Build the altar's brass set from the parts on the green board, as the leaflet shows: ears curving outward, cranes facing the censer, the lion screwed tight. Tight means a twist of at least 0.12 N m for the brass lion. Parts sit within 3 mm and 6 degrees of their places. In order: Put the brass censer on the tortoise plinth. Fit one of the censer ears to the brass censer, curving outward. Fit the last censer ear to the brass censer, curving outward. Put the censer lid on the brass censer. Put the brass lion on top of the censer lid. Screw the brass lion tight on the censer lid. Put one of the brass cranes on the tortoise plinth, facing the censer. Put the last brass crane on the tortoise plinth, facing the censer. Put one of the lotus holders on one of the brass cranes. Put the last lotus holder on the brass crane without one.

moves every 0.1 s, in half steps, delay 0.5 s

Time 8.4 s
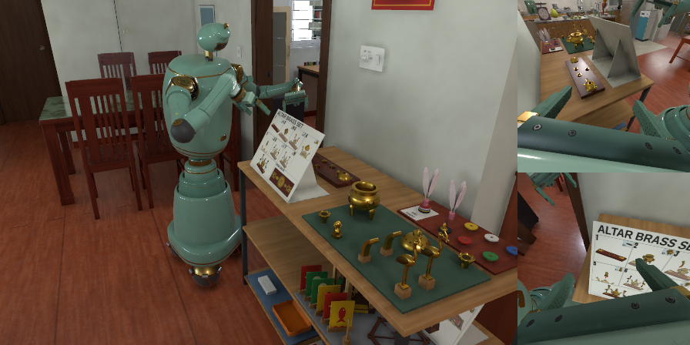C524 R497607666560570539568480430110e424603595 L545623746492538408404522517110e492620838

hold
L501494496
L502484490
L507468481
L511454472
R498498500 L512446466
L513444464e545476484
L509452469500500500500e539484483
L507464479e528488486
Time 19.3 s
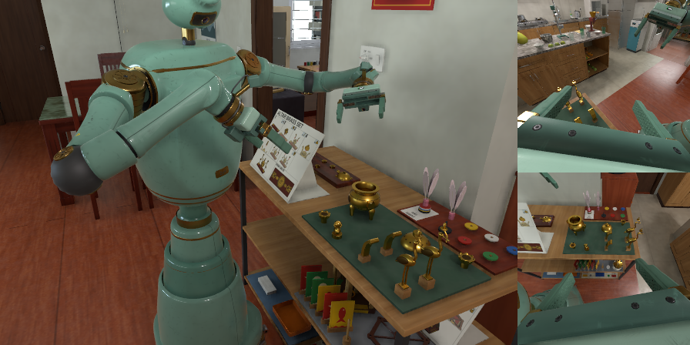C524 R505572462567570526553481417110e413563412 L570571518473539412410522537110e547565627

hold
hold
hold
hold
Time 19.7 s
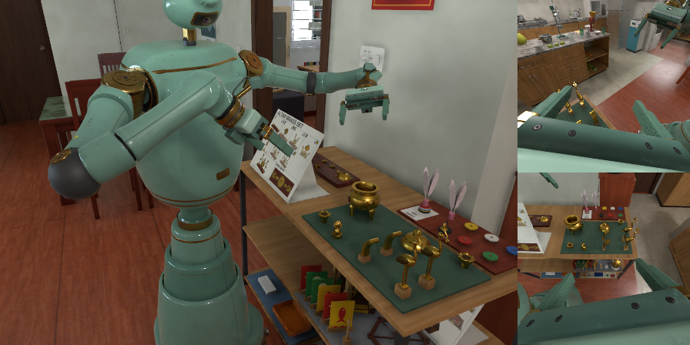C524 R506572459567570526552481417110e413563410 L571571516473539412410522538110e548565625

hold
L498504500500502498500
L493516496502508492500
L487534493506516483500e507506487
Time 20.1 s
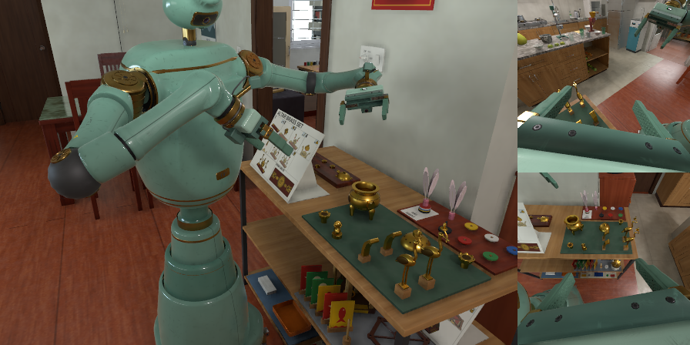C524 R506572460567570526552481417110e413563410 L570571516473539412410522538110e548565625

L480554489509526473500e511504480
L470572487510538465500e515508471
L464588489515550456500e520510462
L458602494516562450500e521508454
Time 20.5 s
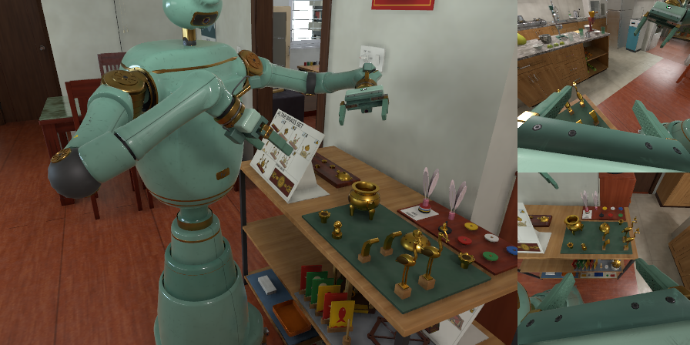C524 R506572460567570526552480417110e413563410 L570572516472540413412524540110e548566624

L457608500515576446500e523504446
L458614511516588442500e527498441
L467612525518600443500e528492435
L480604538521610445500e527486430
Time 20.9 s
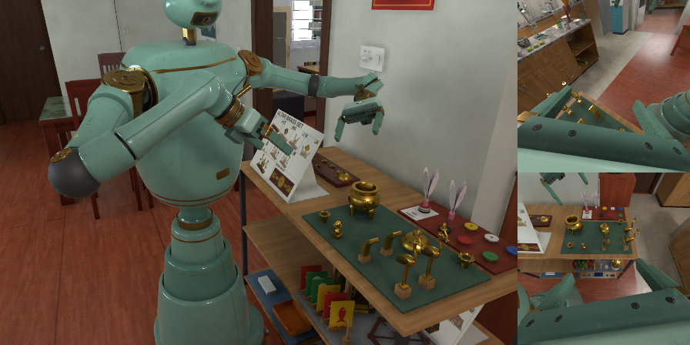C524 R506572460567570526552480417110e413563410 L564588513462555426435541564110e551568618

L500592549524616450500e523480429
L522574561529618458500e521472429
L545552569534618463500e518466432
L564530569538612470500e515464438
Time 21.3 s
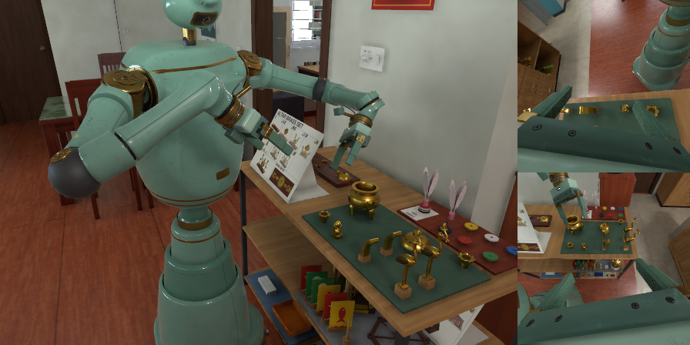C524 R506572460567570526552480417110e413563410 L555612516454580462508546588110e556568605

L577506566544604478500e512460441
L583486557547592483500e509460447
L581472548548578487500e505462454
L573464538544564490500e503466462
